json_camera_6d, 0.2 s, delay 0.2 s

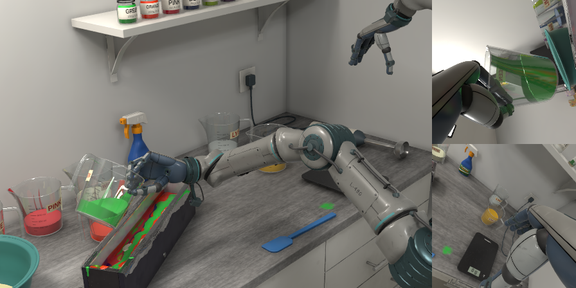R 397 -202 1595, 4 92 39, -65 -27 71, 93, tips 15 -10 122, 21 103 119, 4 105 123, -13 105 119, -28 101 98. L -183 101 1380, -47 40 -79, 85 45 -27, 0, tips 16 -40 121, 21 -52 120, 5 -55 122, -12 -62 118, -27 -59 107. Camera 854, -4 -92 -38
{"right": {"position": [0.397, -0.202, 1.595], "rotation": [-0.760, 0.278, -0.587, -0.649, -0.270, 0.712], "gripper": 0.093, "thumb": [0.015, -0.010, 0.122], "index": [0.021, 0.103, 0.119], "middle": [0.004, 0.105, 0.123], "ring": [-0.013, 0.105, 0.119], "little": [-0.028, 0.101, 0.098]}, "left": {"position": [-0.183, 0.101, 1.380], "rotation": [-0.243, 0.797, 0.554, 0.851, 0.449, -0.273], "gripper": 0.000, "thumb": [0.016, -0.040, 0.121], "index": [0.021, -0.052, 0.120], "middle": [0.005, -0.055, 0.122], "ring": [-0.012, -0.062, 0.118], "little": [-0.027, -0.059, 0.107]}}

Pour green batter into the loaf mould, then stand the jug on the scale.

{"right": {"position": [0.397, -0.202, 1.595], "rotation": [-0.760, 0.278, -0.588, -0.649, -0.270, 0.711], "gripper": 0.093, "thumb": [0.015, -0.010, 0.122], "index": [0.021, 0.103, 0.119], "middle": [0.004, 0.105, 0.123], "ring": [-0.013, 0.105, 0.119], "little": [-0.028, 0.101, 0.098]}, "left": {"position": [-0.183, 0.108, 1.388], "rotation": [-0.343, 0.843, 0.414, 0.810, 0.488, -0.325], "gripper": 0.000, "thumb": [0.018, -0.069, 0.105], "index": [0.020, -0.043, 0.116], "middle": [0.005, -0.044, 0.117], "ring": [-0.013, -0.057, 0.117], "little": [-0.024, -0.057, 0.108]}}
